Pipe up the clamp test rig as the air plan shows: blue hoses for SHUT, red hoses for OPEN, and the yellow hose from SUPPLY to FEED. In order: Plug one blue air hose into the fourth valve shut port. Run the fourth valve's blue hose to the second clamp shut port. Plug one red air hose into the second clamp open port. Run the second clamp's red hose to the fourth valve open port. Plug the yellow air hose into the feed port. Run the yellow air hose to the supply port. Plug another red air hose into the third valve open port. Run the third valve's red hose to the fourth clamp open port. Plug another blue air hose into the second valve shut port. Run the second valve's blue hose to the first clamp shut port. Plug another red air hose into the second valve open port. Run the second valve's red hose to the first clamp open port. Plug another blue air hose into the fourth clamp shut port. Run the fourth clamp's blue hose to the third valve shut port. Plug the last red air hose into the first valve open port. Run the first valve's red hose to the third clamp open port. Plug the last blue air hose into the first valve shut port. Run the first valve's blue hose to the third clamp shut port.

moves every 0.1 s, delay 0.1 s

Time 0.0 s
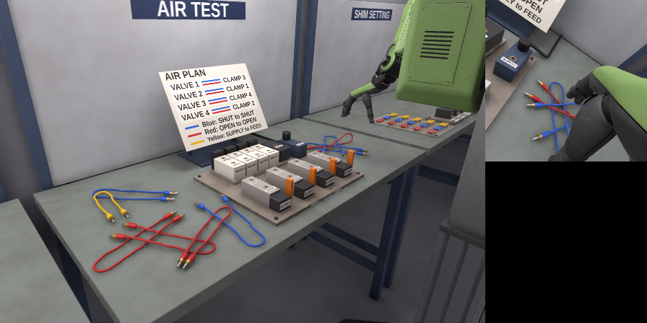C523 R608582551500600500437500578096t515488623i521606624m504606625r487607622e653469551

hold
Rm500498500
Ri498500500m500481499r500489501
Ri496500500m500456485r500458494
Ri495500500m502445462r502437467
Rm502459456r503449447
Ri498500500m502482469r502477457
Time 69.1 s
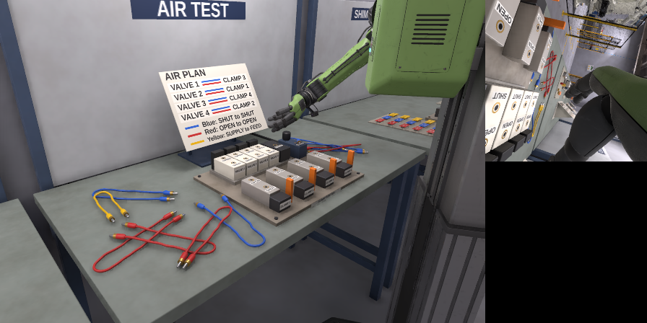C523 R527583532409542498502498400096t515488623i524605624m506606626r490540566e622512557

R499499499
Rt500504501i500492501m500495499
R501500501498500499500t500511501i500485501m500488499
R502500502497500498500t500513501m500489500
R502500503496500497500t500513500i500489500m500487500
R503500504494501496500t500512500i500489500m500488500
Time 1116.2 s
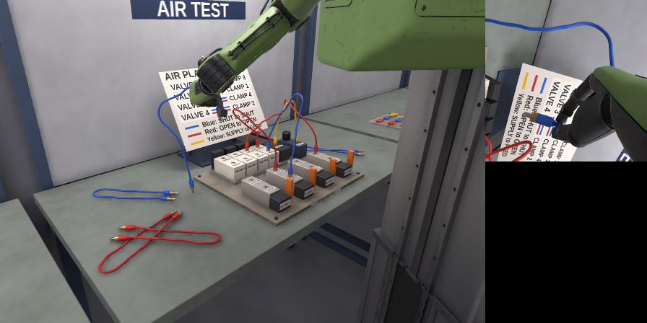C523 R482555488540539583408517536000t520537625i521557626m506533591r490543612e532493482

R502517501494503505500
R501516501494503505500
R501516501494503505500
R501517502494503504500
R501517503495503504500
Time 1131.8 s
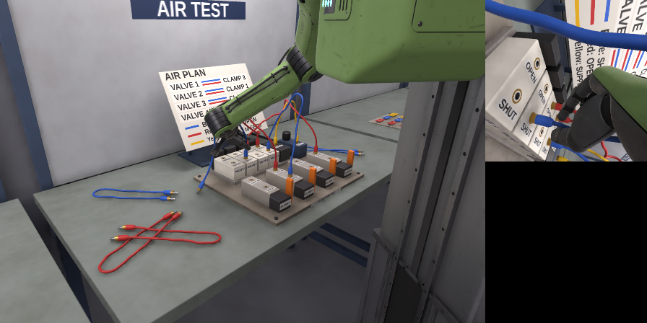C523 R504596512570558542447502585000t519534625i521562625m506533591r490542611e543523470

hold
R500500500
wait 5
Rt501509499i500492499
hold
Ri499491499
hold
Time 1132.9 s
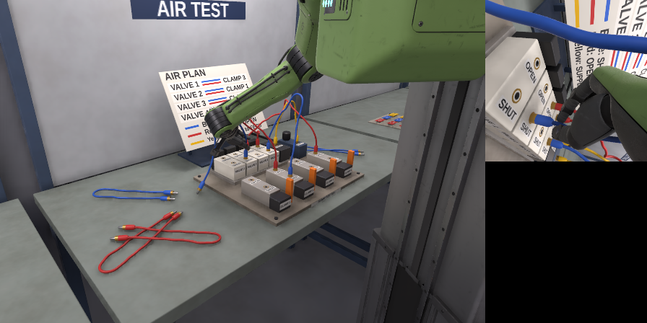C523 R504596512570558542447502585000t520538624i521557625m506533592r490542611e543523470

hold
hold
hold
hold
hold
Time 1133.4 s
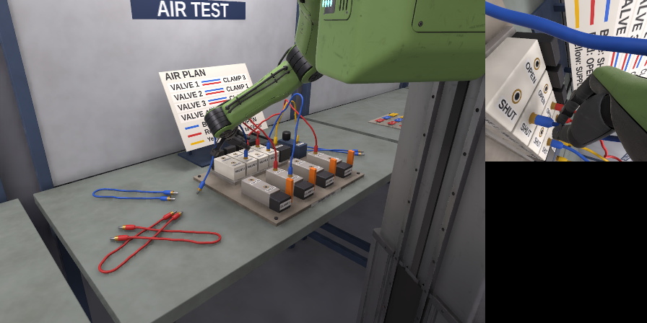C523 R504596512570558542447502585000t519537625i521556626m506533592r490542611e543523470

hold
R501500500
hold
R502499500
hold
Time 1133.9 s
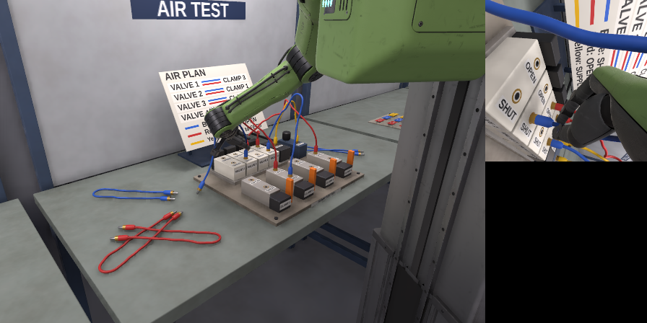C523 R504596512570558542447502585000t519537625i521556626m506533592r490542611e543523470

R501500501
hold
hold
hold
hold
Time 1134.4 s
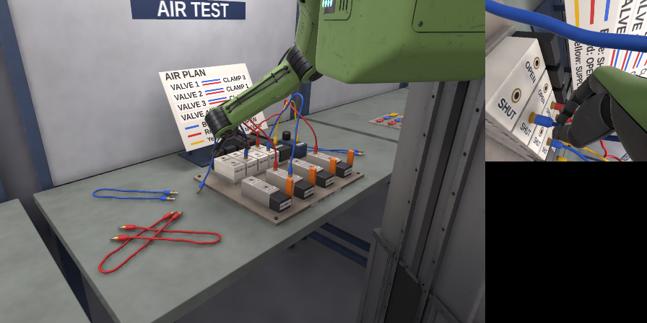C523 R504596512570558542447502585000t519537625i521556626m506533592r490542611e543523470

hold
hold
hold
hold
hold
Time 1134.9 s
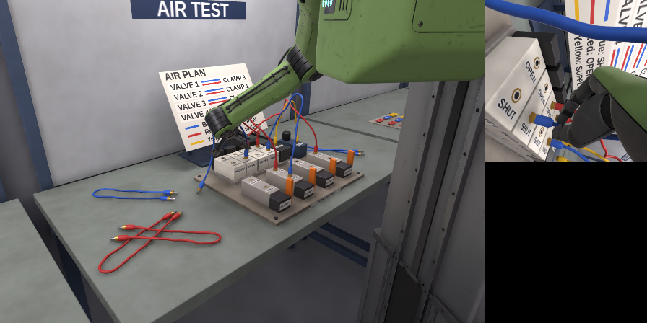C523 R504596512570558542447502585000t519537625i521556626m506533592r490542611e543523470

hold
hold
R501499500
R501496500e500496499
R501492500e500492499
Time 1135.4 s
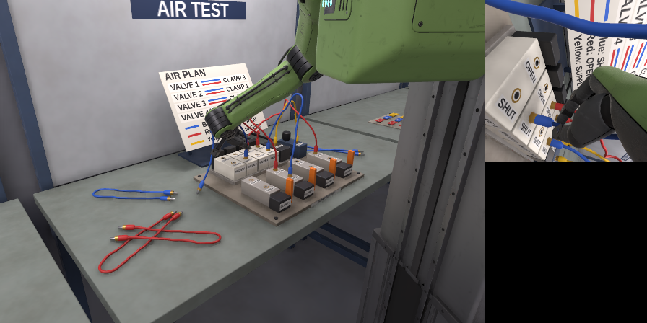C523 R504596512570558542447502585000t519537625i521556626m506533592r490542611e543523470

R501490500
R500493499e500495501
hold
R499496499
hold
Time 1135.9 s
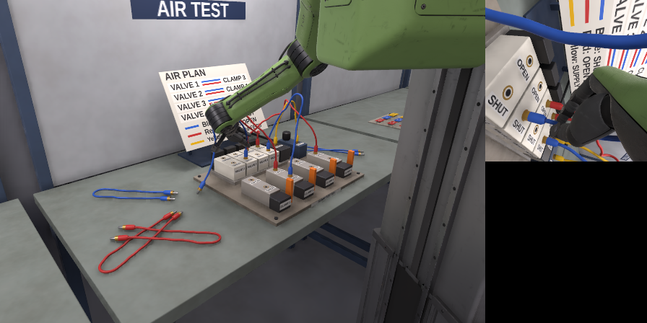C523 R504594513570558542447503585000t523538625i521556626m506533592r490542611e544519469

hold
hold
Rt496494500i500508501r498508506
Rr499514508
Rr499514507
R500502499t499498500i500503499r500512504
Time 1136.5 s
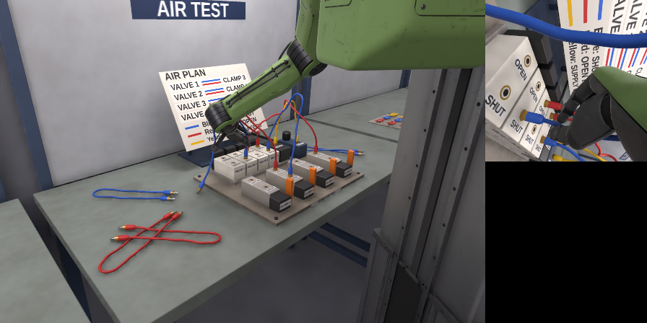C523 R504593513570558542447502585000t520534625i521561626m506533592r489549616e543519470

Rr499512502
R500501500500500500500r499512502
Rr499512501
Rr500509501
hold
